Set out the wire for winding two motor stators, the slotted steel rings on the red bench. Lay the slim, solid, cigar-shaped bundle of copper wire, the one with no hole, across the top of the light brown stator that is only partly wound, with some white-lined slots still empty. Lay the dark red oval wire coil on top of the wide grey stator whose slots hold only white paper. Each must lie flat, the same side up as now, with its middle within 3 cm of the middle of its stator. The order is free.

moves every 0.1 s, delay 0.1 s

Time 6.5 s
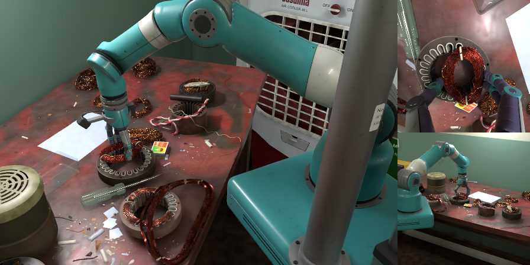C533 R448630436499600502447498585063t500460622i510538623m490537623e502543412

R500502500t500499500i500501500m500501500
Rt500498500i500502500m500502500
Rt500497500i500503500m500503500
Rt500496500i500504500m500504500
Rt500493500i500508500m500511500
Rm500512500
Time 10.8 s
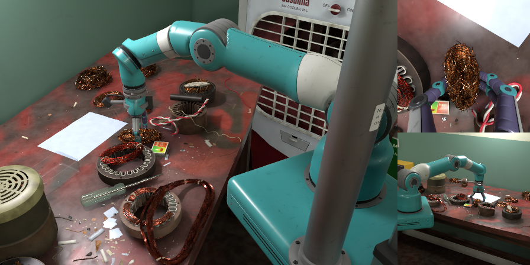C533 R455639465500600500501500600045t500470622i510529623m490530623e505562429

Rt500515497i500490498m500490498
Rt500517496i500488497m500488497
Rm500488498
Rt500517496i500487498m500486498
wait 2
R500491500
R500481500
R501470499500497500500
R501462495500494500500
R504463483500492500500
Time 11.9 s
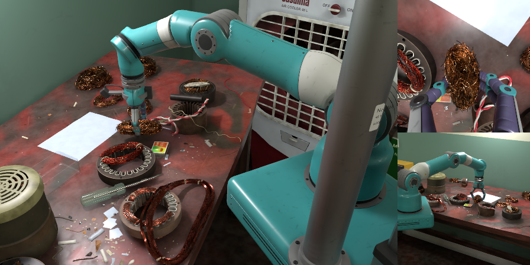C533 R455629465500600500498500600044t500470622i510529623m490529623e506557428

R507470469500491500500
R509482458500491500500
R510493452500491499500
R511499449500491499500
R511500449499491500500
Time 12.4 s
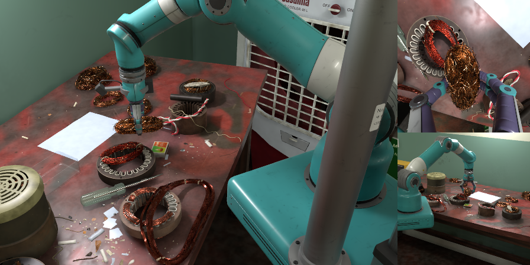C533 R458619448500600501483499599044t500470622i510529623m490529623e510535417

R511499449499491500500
R511499450499491499500
R511500450499491499500
R511500450499491500500
R510499450500491500500
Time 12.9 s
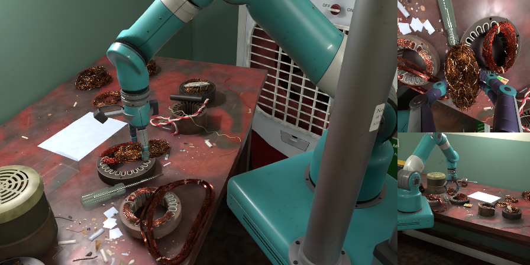C533 R463619421500600500467499594044t500470622i510529623m490529623e513523403

R510499452500491499500
R509500457499492499500
R508501464499493500500
R506503473
R504505481499498500500
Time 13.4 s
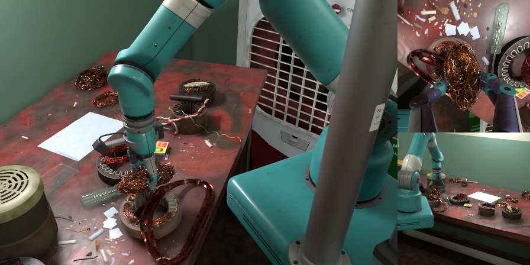C533 R469619395500600501452499588044t500470622i510529623m490529623e516518391

R501506490
R500505498
R500503500
hold
hold
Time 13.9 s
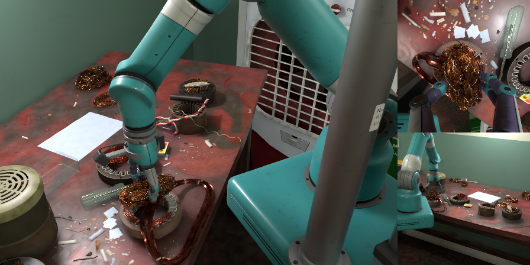C533 R469622392500600500451500587044t500470622i510529623m490529623e515518389

hold
R500505501
R500511501
R500512501
R500509500t500513497i500490498m500490498
R500506500t500504499i500497499m500496499
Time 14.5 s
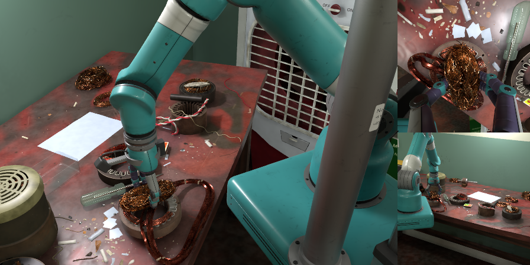C533 R469626392500600500451500587044t500470622i510529623m490529623e513520389

R500503500t500499500i500501500m500501500
Rt500498500i500502500m500502500
Rt500497500i500503500m500503500
Rt500496500i500504500m500504500
Rt500490500i500509500m500509500
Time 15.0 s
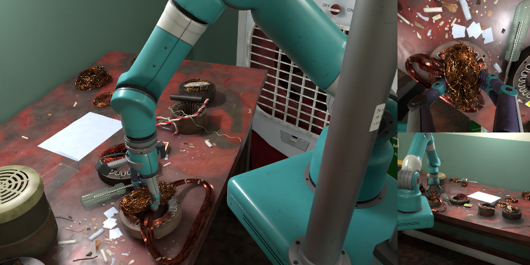C533 R469627392500600500451500587049t500467622i510531623m490531623e512521389

Rt500490500
Rt500492500
R500499500t500498500
R500492500t500501500
R500484500t500502500
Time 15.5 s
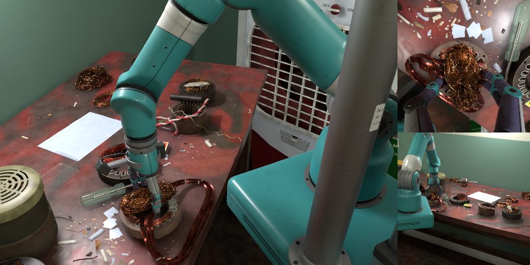C533 R469627392500600500451500587068t500457622i510539623m490539623e512521389

R501474500t500502500
R503466500
R509462498
R515463497
R518469497
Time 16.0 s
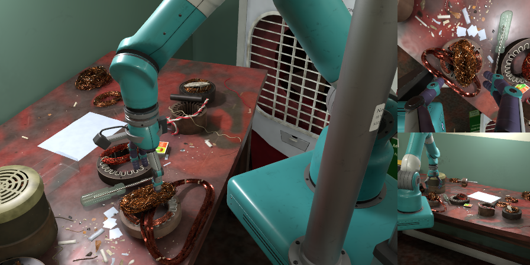C533 R472611391499600500451500587066t500459622i510540623m490540623e521513388

R517475497
R513482497
R510488498
R505494499
hold
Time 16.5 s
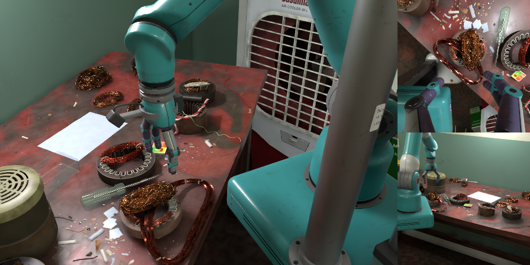C533 R479600390499600500451500587066t500459622i510540623m490540623e533507387

hold
hold
hold
hold
hold
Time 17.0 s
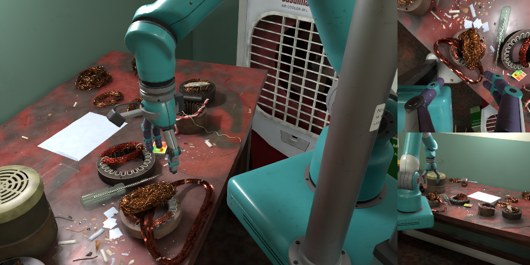C533 R479600390500600500451500587066t500459622i510540623m490540623e533506387

hold
hold
hold
hold
hold
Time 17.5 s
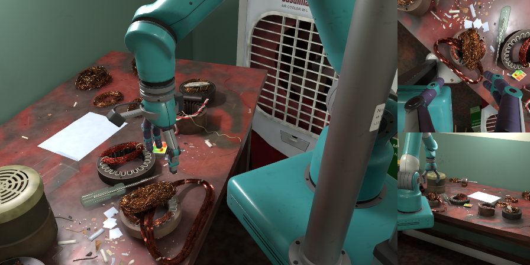C533 R479600390500600500451500587066t500459622i510540623m490540623e533506387

done
